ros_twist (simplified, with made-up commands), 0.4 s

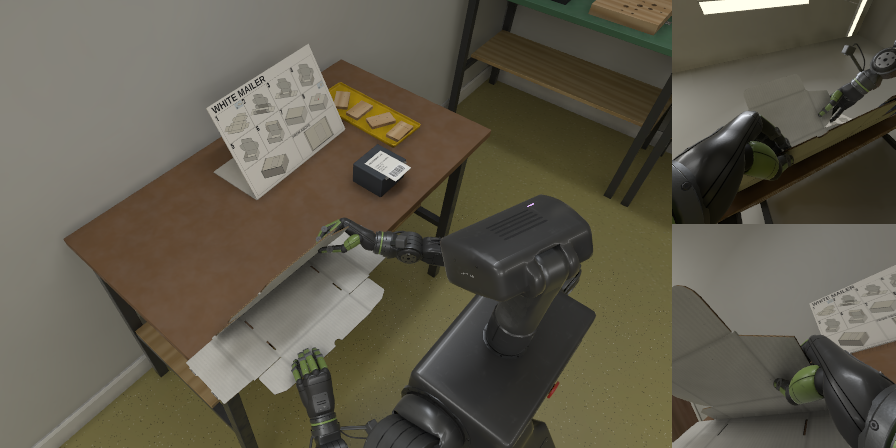R 516 -113 973, 40 88 -25, 84 -25 48, 0, tips 16 39 123, 22 50 125, 4 51 124, -14 50 123, -28 49 109. L 371 75 866, 83 -52 -20, -17 11 -98, 0, tips 15 -39 123, 21 -51 124, 2 -51 125, -12 -51 122, -28 -48 109. Base. Camera -44 455 1984, 44 -49 -76, -75 -66 0

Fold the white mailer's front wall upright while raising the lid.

right_twist: {linear: {x: -0.062, y: -0.001, z: -0.053}, angular: {x: -0.17, y: -0.53, z: -0.08}}
right_gripper: {position: 0.000}
right_thumb: {thumb_x: 0.000, thumb_y: 0.000, thumb_z: 0.000}
right_index: {index_x: 0.000, index_y: 0.000, index_z: 0.000}
right_middle: {middle_x: 0.000, middle_y: 0.000, middle_z: 0.000}
right_ring: {ring_x: 0.000, ring_y: -0.003, ring_z: -0.003}
right_little: {little_x: 0.000, little_y: 0.000, little_z: 0.000}
left_twist: {linear: {x: -0.001, y: 0.000, z: 0.000}, angular: {x: 0.00, y: 0.00, z: 0.00}}
left_gripper: {position: 0.000}
left_thumb: {thumb_x: 0.000, thumb_y: 0.000, thumb_z: 0.000}
left_index: {index_x: 0.000, index_y: 0.000, index_z: 0.000}
left_middle: {middle_x: 0.000, middle_y: 0.000, middle_z: 0.000}
left_ring: {ring_x: 0.000, ring_y: 0.000, ring_z: 0.000}
left_little: {little_x: 0.000, little_y: 0.000, little_z: 0.000}
cmd_vel: {linear: {x: 0.000, y: 0.000}, angular: {z: 0.000}}
